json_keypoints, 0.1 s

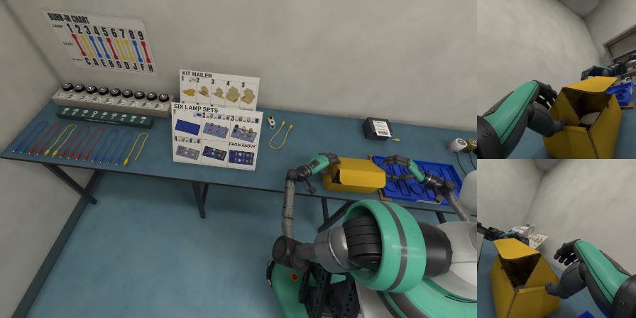R 467 -130 931, 23 80 -56, 45 42 79, 52, tips 15 13 124, 21 81 125, 4 80 125, -13 80 122, -28 83 109. L 463 108 910, 29 -80 -53, -47 37 -81, 39, tips 15 -22 124, 21 -78 125, 4 -74 126, -12 -70 121, -28 -72 110. Base. Camera -142 527 1746, 58 2 -82, 10 -99 5
{"right": {"points": [439.4, -225.7, 997.4, 451.0, -145.2, 902.1, 483.4, -114.9, 959.1], "thumb": [14.7, 13.1, 124.0], "index": [20.9, 80.5, 125.1], "middle": [4.1, 80.1, 125.0], "ring": [-12.5, 80.5, 121.7], "little": [-28.0, 82.7, 109.1]}, "left": {"points": [427.7, 203.1, 973.3, 448.9, 118.5, 885.7, 476.4, 96.8, 933.3], "thumb": [14.9, -22.1, 123.9], "index": [21.5, -77.9, 125.5], "middle": [4.2, -74.4, 125.8], "ring": [-12.2, -69.9, 121.5], "little": [-27.5, -71.8, 109.6]}, "base": [0.0, 0.0, 0.000]}

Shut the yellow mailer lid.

{"right": {"points": [448.7, -234.9, 1014.3, 451.0, -160.1, 913.8, 485.4, -124.9, 966.8], "thumb": [14.6, 12.7, 124.8], "index": [21.0, 80.2, 124.8], "middle": [4.2, 80.2, 124.9], "ring": [-12.5, 80.9, 121.6], "little": [-27.9, 82.9, 109.0]}, "left": {"points": [428.7, 202.0, 970.2, 449.8, 117.5, 882.6, 477.2, 95.8, 929.8], "thumb": [14.6, -20.5, 124.1], "index": [21.3, -75.3, 125.3], "middle": [4.2, -73.6, 125.7], "ring": [-12.3, -70.2, 121.5], "little": [-27.4, -71.6, 109.6]}}
